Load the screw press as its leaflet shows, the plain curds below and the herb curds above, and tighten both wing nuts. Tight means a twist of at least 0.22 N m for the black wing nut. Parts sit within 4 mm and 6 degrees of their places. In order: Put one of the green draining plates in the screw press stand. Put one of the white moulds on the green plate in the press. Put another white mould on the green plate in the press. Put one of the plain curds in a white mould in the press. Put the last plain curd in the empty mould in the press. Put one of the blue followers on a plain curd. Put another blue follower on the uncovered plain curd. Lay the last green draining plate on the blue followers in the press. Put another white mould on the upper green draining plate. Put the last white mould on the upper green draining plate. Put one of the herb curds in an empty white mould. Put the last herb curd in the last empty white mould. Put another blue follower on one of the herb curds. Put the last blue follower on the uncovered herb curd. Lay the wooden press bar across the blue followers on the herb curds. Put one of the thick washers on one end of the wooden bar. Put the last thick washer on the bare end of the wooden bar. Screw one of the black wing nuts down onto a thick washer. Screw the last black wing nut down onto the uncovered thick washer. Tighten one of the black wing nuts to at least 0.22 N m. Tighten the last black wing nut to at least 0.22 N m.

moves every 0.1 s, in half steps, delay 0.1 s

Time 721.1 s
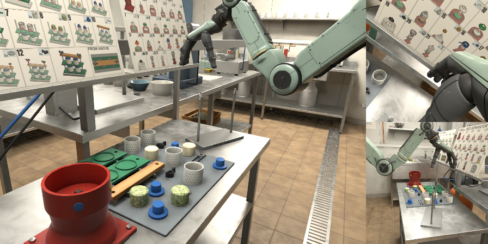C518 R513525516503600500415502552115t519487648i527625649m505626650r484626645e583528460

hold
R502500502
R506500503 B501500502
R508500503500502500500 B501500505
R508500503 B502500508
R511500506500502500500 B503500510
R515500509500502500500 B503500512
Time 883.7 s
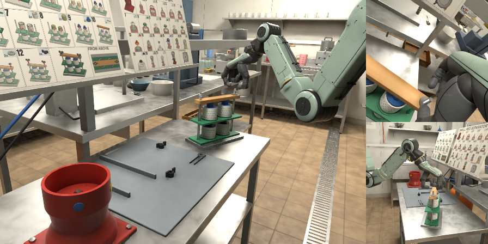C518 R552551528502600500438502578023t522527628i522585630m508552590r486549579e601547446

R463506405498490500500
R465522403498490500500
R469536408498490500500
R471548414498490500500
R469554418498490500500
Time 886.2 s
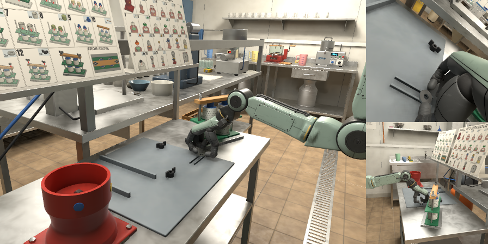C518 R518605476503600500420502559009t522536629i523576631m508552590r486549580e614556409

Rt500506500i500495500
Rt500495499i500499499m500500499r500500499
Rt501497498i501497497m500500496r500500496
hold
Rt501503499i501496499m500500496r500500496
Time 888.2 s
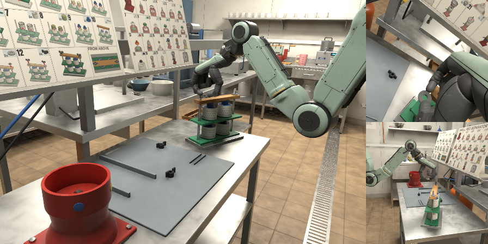C518 R519549497502600500422502562010t523535629i524574631m508553578r486551570e590549434

R487484577
R491512555
R495528530
R498522510
hold
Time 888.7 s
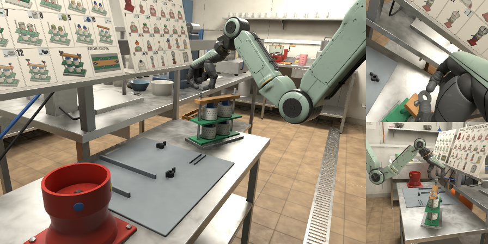C518 R517551509503600499422503562010t523535629i524574631m508553578r486551570e587545442

hold
hold
hold
R500502502
R499504504
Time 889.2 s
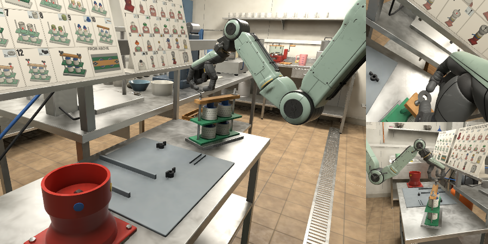C518 R517551510503600499422503563010t523535629i524574631m508553578r486551570e587546442

R499506504
R500508502
R500510500
R500510500t499502499i501494498
R500512498
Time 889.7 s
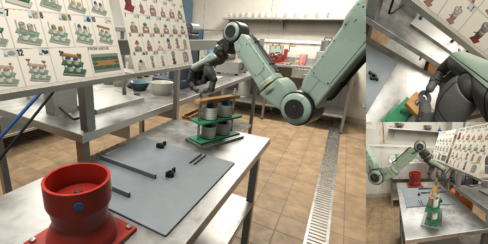C518 R517553510503600500422502563009t523535629i524574631m508553578r486551570e588546441

R500500500
hold
hold
hold
hold
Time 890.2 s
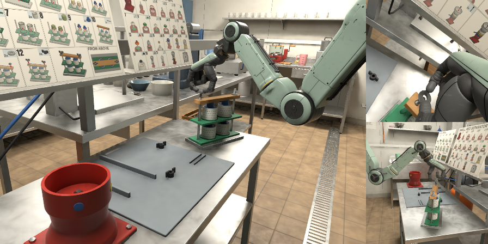C518 R517553510503600499422503563009t522535629i524574631m508553578r486551570e588546441

hold
R500500498
R500498498
R500496500
R500494502
